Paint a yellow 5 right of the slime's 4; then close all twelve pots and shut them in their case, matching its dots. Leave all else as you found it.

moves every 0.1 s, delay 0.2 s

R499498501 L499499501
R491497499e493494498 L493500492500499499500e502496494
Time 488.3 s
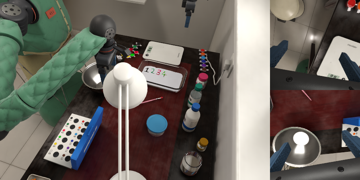C550 R475653397501600499478499402110e379650338 L577665518499600498478498403110e509660614

R478496495e474480494 L484501478500497499490e504486494
R462494488e453473492 L474502465500496498500e506476492
R448494481 L469503457500495497500e507465490
R443495472 L466505451500494497490e508457484
R450495462 L466503450500494497500e507457477
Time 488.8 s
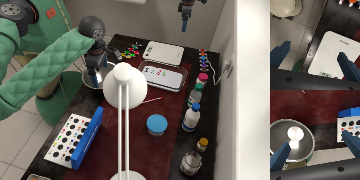C550 R463652393501600499478499402110e366642335 L569667506501600499482499402100e510654613

R462493451 L467504448500493497492e506471466
R476492444 L468504451500493497500e505490458
R492492440 L468507450500494498492e503502456
R507492439 L466506448500494497500e502504450
R514494448 L467504448500494497492e500502449
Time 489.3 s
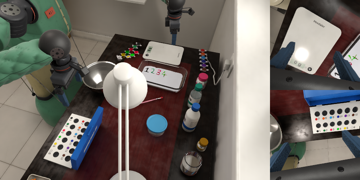C550 R443649367501600499478499402110e327625337 L551670479508600501495501400075e514636601

R513496460 L467506447500494497500
R509497476 L469507449499494496493
R504498492 L468506451499494496500
L467505451500494497493e491502445
L466503448500494497500e488500442
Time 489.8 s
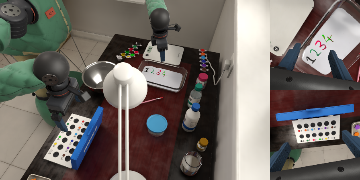C550 R449648345500600500478500402110e328626337 L534674449514599503506502400060e514637575

L466502446499494496493e485501440
L464503446499493496500e482501440
L463503447499493496500e479500440
L463503447499494496500e475502438
L465502448499495497500e472500439
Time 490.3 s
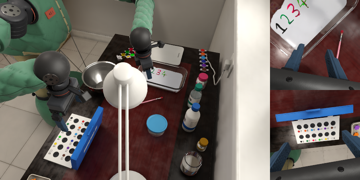C550 R449648345500600499478499402110e328626337 L516677419519598505519501402046e508637546

L466503449499495497500e469500440
L475502462499495497503e473502453
Re505503499 L482502476499497498500e480503469
L490500489
L496500497499500499495
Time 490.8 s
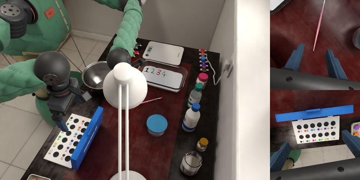C550 R449648345501600499478499402110e329626337 L500680393524597507529499404049e495636518

hold
hold
hold
hold
hold
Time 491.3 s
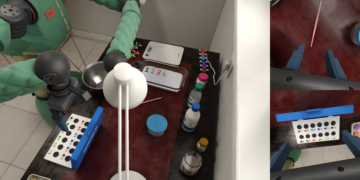C550 R449648345501600499478499402110e329627337 L498680391525597506529498404044e493636515

hold
hold
R499497502
R499496503 L499497502
hold
R499497502 L499497502
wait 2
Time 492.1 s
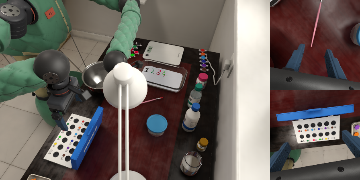C550 R449647345501600499478499402110e329627337 L498680392525597506529498404044e493636515

L505503504501500499503
L513509508501500497491
L525516513501500494500
L533521516502500492481
L534522515503500492500e501505502
L531522513502500493500e501505502
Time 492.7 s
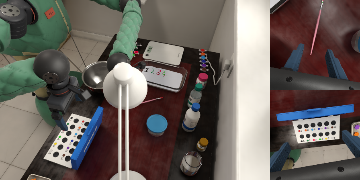C550 R449647345501600499478499402110e329627337 L504684395530595507529498404041e494637518

Re504503499 L523520509501500495500
L515518506501500497500
L508513503
L503513503500501499500
L501505502
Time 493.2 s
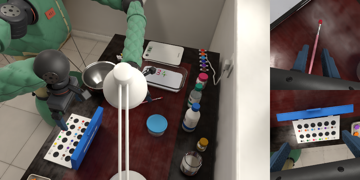C550 R449647345501600499478499402110e329626337 L519696400540591511529499404028e497639521

L500500501
hold
L499498501500500500472
hold
hold
hold
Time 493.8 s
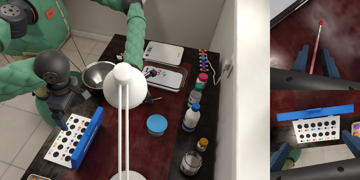C550 R449647345501600499478499402110e329627337 L520700401541591511528499404028e497641522

hold
hold
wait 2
L499488501
L499476502
L499459505499499502500
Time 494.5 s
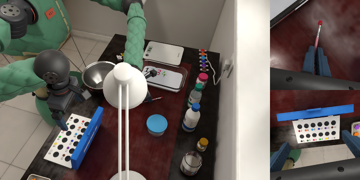C550 R449647345501600499478499402110e329627337 L520700401540591511528499404005e497641522

L500446509499499504500
Re505502499 L499438512498500506500e503475505
L496438515498500508500e504475509
L495442524496500512500e509471520
L493451534495500517500e513477530
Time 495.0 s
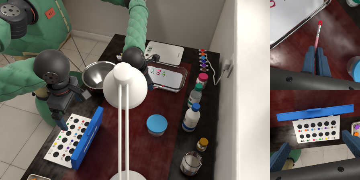C550 R449647345501600499478499402110e329627337 L520678404536593509529498404005e499631526

L491460547493500524500e518493545
Re505503499 L489475554492500528500e520508554
L490489559491500531500e520526558
Re503499499 L489501562490500533500e517548561
L489513563490500533500e511562559
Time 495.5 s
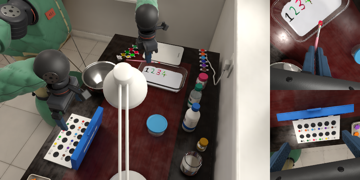C550 R449647346501600499478499402110e329627337 L516654424502600498529497404005e508622550

Re507509499 L489517560491500532500e504567556
L490518559491500532500e497566554
L491521559491500531500e491565554
L494520548493500525500
L497514532495501517500
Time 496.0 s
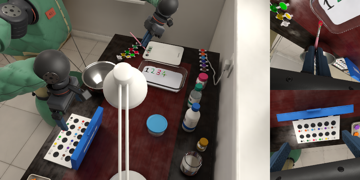C550 R449647345501600499478499402110e328626337 L511659456447582480531497405005e513651585

L498509517498501509500
L499503505499500503500
hold
L499499501500500500500
hold
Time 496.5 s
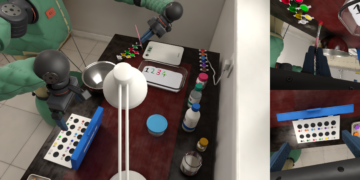C550 R449647345501600499478499402110e328626337 L510665471427563474532497405005e509668600

hold
hold
L499500501
hold
hold
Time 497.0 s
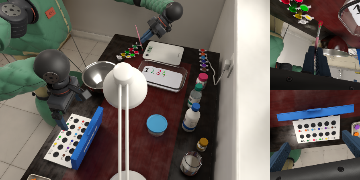C550 R449647346501600499478499402110e328626337 L510666472427563474532497405005e509668600

L499498501
hold
L496499502
L490500505
L480503508
L468507510
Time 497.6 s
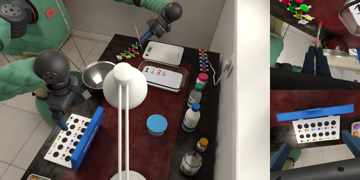C550 R449647345501600499478499402110e328626337 L509666472427563474532497405005e509668600

L460510513
L457511515
L459513515
L467515513
L479516510
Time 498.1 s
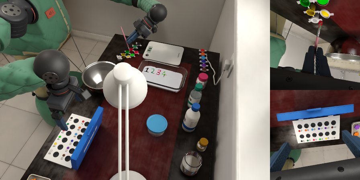C550 R449647345501600499478499402110e328626337 L489672478427563474532497405005e506675609

L490519506
L497517502
L499513502
L500507502
hold
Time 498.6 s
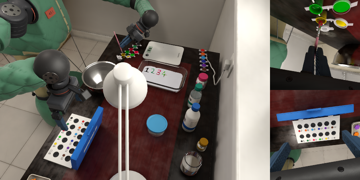C550 R449647345501600499478499402110e328626337 L482681481427563474532497405005e502682615

hold
hold
L499500501
L499502501
L499503502
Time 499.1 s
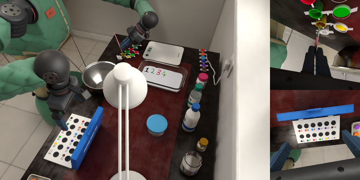C550 R449647345501600499478499402110e328626337 L482683481427563474532497405005e502683615

L499504502
L499504501
L499504500
L499499501
hold
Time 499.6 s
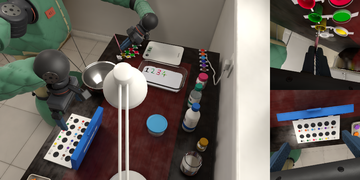C550 R449647345501600499478499402110e328626337 L482685481426562474532497405005e501684615

hold
hold
hold
hold
L499491501
L500482500
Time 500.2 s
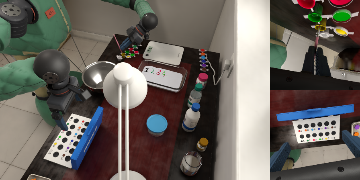C550 R449647345501600499478499402110e328626337 L482685481427563474532497405005e501684616

L501471499
L504463497
L512453495
L522446493
L535452492
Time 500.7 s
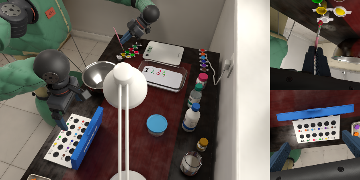C550 R449647345501600499478499402110e328626337 L483671480427563474532497405005e504678613

L546462490
L557480488
L562499486
L562510486
L560516486e505481470
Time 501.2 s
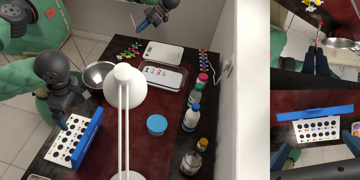C550 R449647345501600499478499402110e328626337 L508653474426562474531497405005e510664602

L559522486e505475470
L555524487e503482464
L545523490
L532518493
L517510497
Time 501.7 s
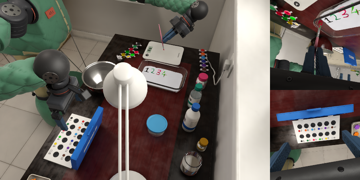C550 R449647345501600499478499402110e328626337 L540663466426562474531497405005e513654586

hold
hold
hold
L500501492
L502504481
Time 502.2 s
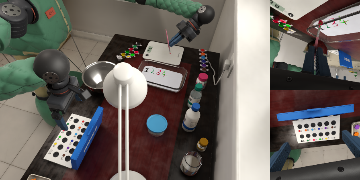C550 R449647346501600499478499402110e328626337 L547666465427563474532497405005e512654580

L503506470
L505508464
L504512462
L503515467
L501518478e491498460
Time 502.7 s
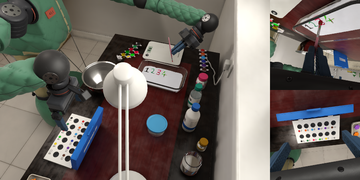C550 R449647345500600499478499402110e328626337 L549670450426562474531497405005e511652566

L500520490e493502474
L500517497e494505482
L499513499e495504484
L499506500
hold
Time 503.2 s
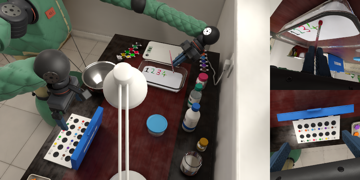C550 R449647346501600499478499402110e328626337 L550680441427563474532497405005e508653553

L496498502
L493499503
L493498504
L494498504
L494498504
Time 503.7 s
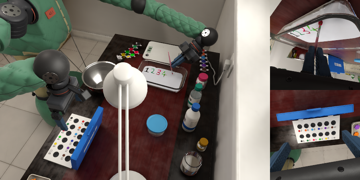C550 R449647345501600499478499402110e328626337 L549682442427563474532497405005e508654554

L493498503
hold
hold
L498499499
L496499497
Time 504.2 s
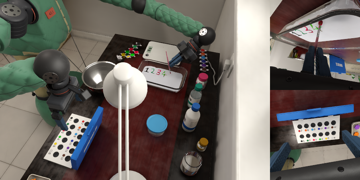C550 R449647345501600499478499402110e328626337 L546681443427563474532497405005e509656557

L495498495
L496498495
L496498496
L496498497
L497498499
